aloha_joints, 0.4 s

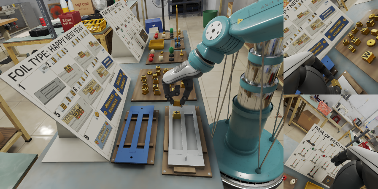R joints 41 8 -35 118 8 -114 38, 464 -89 320, 0 0 -100, 100 0 0, 96, tips 15 -12 123, 21 106 124, 4 106 125. L joints -37 57 -6 115 3 -37 62, 275 398 49, 0 0 -100, -99 -15 0, 6, tips 15 -32 124, 15 -61 125, 6 -45 65. Torso joints 427. Base. Camera 170 821 379, 38 -73 -56, -92 -38 -13
[-0.654, 0.998, -0.111, 2.013, 0.048, -0.637, 1.082, 0.06, 0.015, -0.032, 0.124, 0.015, -0.061, 0.125, 0.006, -0.045, 0.065, 0.722, 0.139, -0.609, 2.054, 0.141, -1.991, 0.668, 1.00, 0.015, -0.012, 0.123, 0.021, 0.106, 0.124, 0.004, 0.106, 0.125, 0.427, 0.000, 0.000, 0.000]

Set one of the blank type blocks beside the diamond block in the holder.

[-0.687, 1.007, -0.070, 1.991, 0.063, -0.624, 1.100, 0.00, 0.015, -0.037, 0.123, 0.017, -0.055, 0.123, 0.006, -0.045, 0.065, 0.722, 0.139, -0.609, 2.054, 0.141, -1.991, 0.668, 1.00, 0.015, -0.012, 0.123, 0.021, 0.106, 0.124, 0.004, 0.106, 0.125, 0.427, 0.000, 0.000, 0.000]
